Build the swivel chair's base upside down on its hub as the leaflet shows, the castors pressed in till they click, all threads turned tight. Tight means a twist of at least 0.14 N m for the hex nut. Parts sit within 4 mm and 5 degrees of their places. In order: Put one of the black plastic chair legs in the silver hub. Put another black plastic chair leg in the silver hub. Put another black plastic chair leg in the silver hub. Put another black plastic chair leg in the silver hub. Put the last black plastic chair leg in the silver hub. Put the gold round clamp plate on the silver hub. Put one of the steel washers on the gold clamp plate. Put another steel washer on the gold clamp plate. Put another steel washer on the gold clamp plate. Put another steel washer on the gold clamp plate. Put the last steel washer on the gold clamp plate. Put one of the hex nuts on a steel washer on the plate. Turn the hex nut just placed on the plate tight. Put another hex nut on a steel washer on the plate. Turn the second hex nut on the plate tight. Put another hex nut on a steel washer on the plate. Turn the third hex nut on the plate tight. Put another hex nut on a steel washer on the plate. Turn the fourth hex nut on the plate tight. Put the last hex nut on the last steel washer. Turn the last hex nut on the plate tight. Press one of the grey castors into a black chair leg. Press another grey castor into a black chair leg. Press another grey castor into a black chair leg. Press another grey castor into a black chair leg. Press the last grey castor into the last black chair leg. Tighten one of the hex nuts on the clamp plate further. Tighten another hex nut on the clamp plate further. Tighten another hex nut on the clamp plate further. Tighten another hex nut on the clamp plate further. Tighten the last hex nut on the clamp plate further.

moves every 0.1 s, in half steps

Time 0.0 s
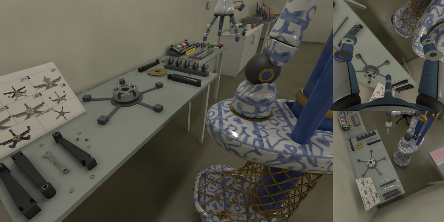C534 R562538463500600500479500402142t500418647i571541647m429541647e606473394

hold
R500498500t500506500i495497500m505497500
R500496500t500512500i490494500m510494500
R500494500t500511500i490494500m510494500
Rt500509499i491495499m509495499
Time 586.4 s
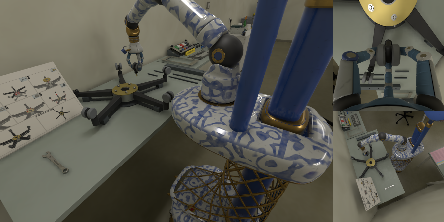C534 R449586501500600500457500590037t500468645i527516645m486508645e497493444

B499554500
Rm523487486 B499552500
B499548500
B498544500
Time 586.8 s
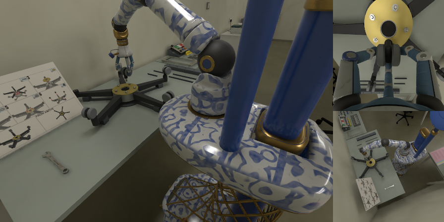C534 R437586483500600500457500590037t500468645i527516645m486508646e484493425

B498538500
B499532500
B500524500
B500517500
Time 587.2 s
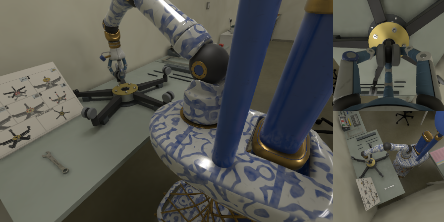C534 R430586473500600500457500590037t500468645i527516645m486508646e477493414

B500509500
B501503500
B506502500
B513504500
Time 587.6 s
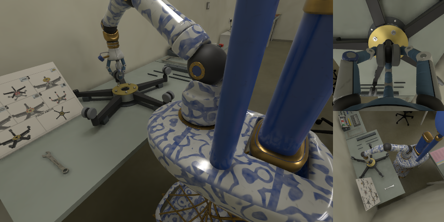C534 R429586473500600500457500590037t500468645i527516645m486508646e475493412

B520507500
B526509500
B531510500
B535511500
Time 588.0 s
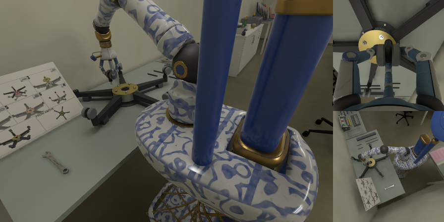C534 R417586476500600500457500590037t500468645i527516645m486508646e464493415

B538513500
B540514500
B541515500
B542514500
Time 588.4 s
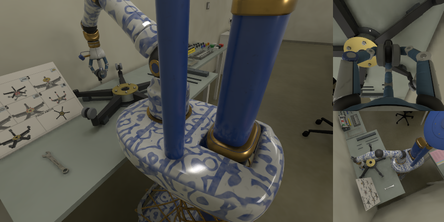C534 R399586481500600500457500590037t500468645i527516645m486508646e447493420

B541514500
B538513500
B535512500
B531510500
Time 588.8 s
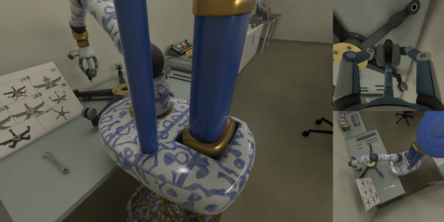C534 R383586486500600500457500590037t500468645i527516645m486508646e431493425

B526509500
B520507500
B514505500
B507502500
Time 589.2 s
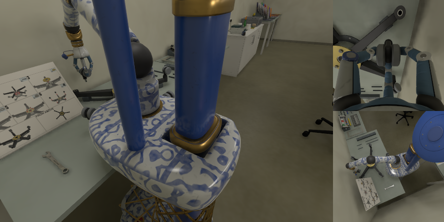C534 R376586488500600500457500590037t500468645i527516645m486508646e422493428

hold
hold
hold
hold
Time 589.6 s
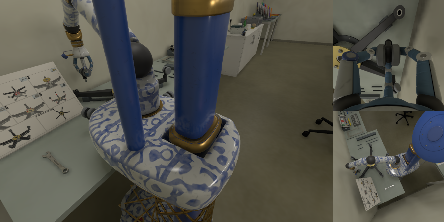C534 R376586488500600500457500590037t500468645i527516645m486508646e421493428

R496494498500488500500
R493490493500472500500
R485492489500456500500
R477494485500442500500
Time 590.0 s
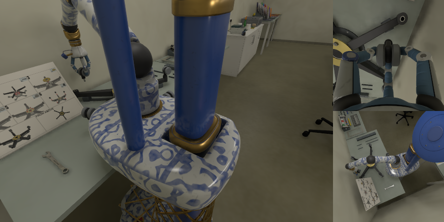C534 R373585487500600500437500578037t500468645i527516645m486508646e422492428

R472496481500432500500
R468500479500428500500
R467502477500426500500m522489486
R467502477500424500500t500522491i474480484m517491488
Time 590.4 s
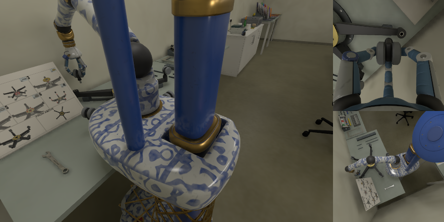C534 R367585482500600500406500535033t500468645i526518645m490506644e421493428

R469502478500424500500i474479484m516492490
R469504478500424500500
R468504479500426500500i475478484
R468504479500426500500
